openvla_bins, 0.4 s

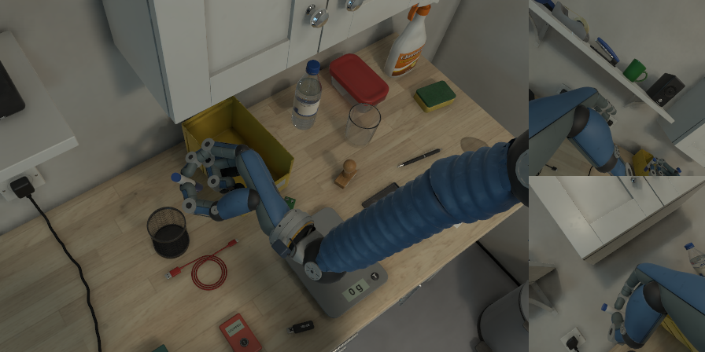R -155 5 956, -96 1 27, 8 -95 29, 1, tips 30 54 176, 33 89 179, 11 72 102, -19 69 91. L -386 238 617, 55 -48 68, 80 54 -27, 154, tips 26 17 196, 37 -167 199, 7 -168 200, -22 -169 194. Camera 1052, 5 -51 -86

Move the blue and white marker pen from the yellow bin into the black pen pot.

116 142 123 95 108 169 0 128 128 128 128 128 128 128 128 128 128 128 128 128 128 128 128 128 128 255 128 128 128 128 128 128 128 128 128 128 128 128
